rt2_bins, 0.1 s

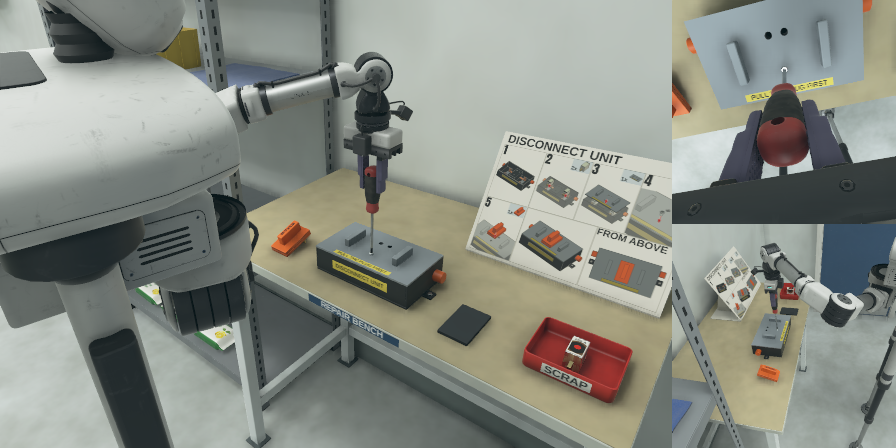R 663 192 234, 1 0 -100, 28 -96 1, 31. Base. Camera 100 -541 649, 47 74 -48, 83 -55 -3

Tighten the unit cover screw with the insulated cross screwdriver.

0 128 128 131 128 128 106 205 128 128 128
